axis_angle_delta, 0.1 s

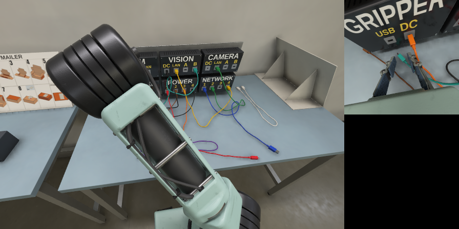R 634 217 24, 68 0 -73, 1 -100 0, 40. Base. Head -8 45. Camera 0 124 558, 70 -10 -71, -14 -99 0

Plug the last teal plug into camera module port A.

position: -0.1 -0.1 -0.2; rotation: -0.74 0.67 0.02 0.6
base: 0.0 0.0 0.0
head: -0.1 0.1
